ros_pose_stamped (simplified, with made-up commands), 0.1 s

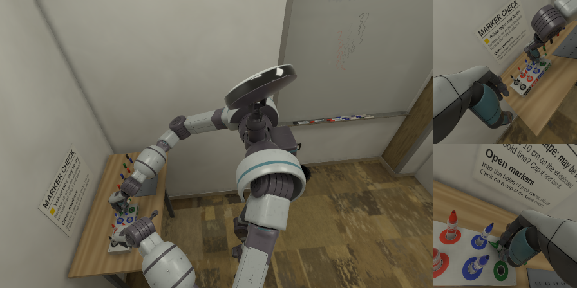R 758 -72 861, 0 0 -100, 96 -28 0, 9, tips 21 42 153, 34 71 155, 9 71 155. L 581 227 1044, 0 0 -100, -94 34 0, 40, tips 21 -28 153, 34 -88 154, 9 -88 154. Base. Camera 189 689 2056, -1 -72 -69, -100 5 -5
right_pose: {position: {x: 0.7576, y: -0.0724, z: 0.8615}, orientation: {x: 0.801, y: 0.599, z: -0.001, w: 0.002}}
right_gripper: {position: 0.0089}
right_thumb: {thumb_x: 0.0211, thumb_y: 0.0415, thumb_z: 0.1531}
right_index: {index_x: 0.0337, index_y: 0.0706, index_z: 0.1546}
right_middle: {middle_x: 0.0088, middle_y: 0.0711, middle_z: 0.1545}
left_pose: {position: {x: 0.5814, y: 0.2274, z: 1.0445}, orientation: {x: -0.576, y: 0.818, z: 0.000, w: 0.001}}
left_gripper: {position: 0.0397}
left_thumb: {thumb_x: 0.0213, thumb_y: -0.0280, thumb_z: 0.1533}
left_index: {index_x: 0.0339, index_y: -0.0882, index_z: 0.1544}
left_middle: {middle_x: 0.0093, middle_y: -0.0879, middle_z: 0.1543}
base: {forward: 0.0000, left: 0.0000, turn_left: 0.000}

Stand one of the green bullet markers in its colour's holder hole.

right_pose: {position: {x: 0.7578, y: -0.0724, z: 0.8714}, orientation: {x: 0.801, y: 0.599, z: -0.001, w: 0.002}}
right_gripper: {position: 0.0000}
right_thumb: {thumb_x: 0.0230, thumb_y: 0.0585, thumb_z: 0.1479}
right_index: {index_x: 0.0319, index_y: 0.0627, index_z: 0.1514}
right_middle: {middle_x: 0.0082, middle_y: 0.0633, middle_z: 0.1512}
left_pose: {position: {x: 0.5813, y: 0.2274, z: 1.0445}, orientation: {x: -0.576, y: 0.818, z: 0.000, w: 0.001}}
left_gripper: {position: 0.0399}
left_thumb: {thumb_x: 0.0215, thumb_y: -0.0280, thumb_z: 0.1533}
left_index: {index_x: 0.0338, index_y: -0.0876, index_z: 0.1547}
left_middle: {middle_x: 0.0093, middle_y: -0.0874, middle_z: 0.1542}
base: {forward: -0.0001, left: 0.0001, turn_left: 0.000}
